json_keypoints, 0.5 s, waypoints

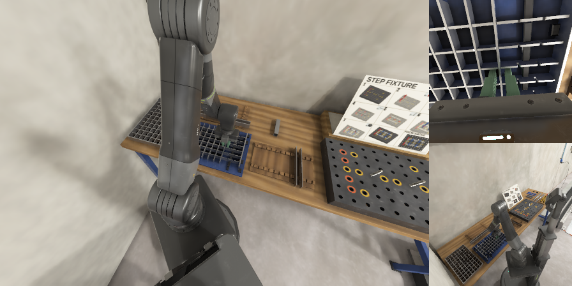R 239 -323 24, 0 0 -100, -76 -65 0, 15. Base. Head -32 54. Camera -107 -40 659, 50 -30 -81, -52 -85 0
{"arm": {"points": [239.6, -323.0, 143.8, 252.8, -311.6, 23.8, 226.1, -334.2, 23.8]}, "base": [0.0, 0.0, 0.000], "head": [-0.551, 0.948]}

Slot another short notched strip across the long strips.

{"arm": {"points": [238.1, -322.3, 163.8, 251.3, -311.1, 43.8, 224.7, -333.6, 43.9]}, "base": [0.1, 0.1, 0.000]}
